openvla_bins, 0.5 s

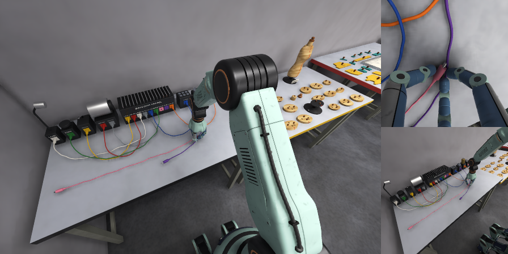R 36 59 838, 0 67 75, 64 58 -51, 16, tips 0 -25 148, 11 6 147, -10 5 146. Base. Camera 681, 0 -67 -75

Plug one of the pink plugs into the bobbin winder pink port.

128 128 128 128 128 128 23 128 133 128 128 128 128 128 128 128 128 128 128
